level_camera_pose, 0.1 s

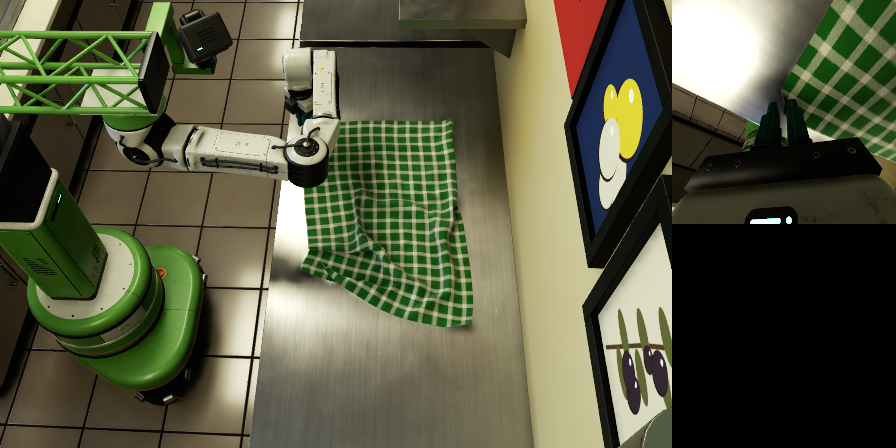R -152 1418 1257, 0 100 0, 66 -1 -75, 14. Camera 2339, -4 84 54, 100 5 0
R462855564500600500566499425014

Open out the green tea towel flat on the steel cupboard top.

R462855564500600500566500425024
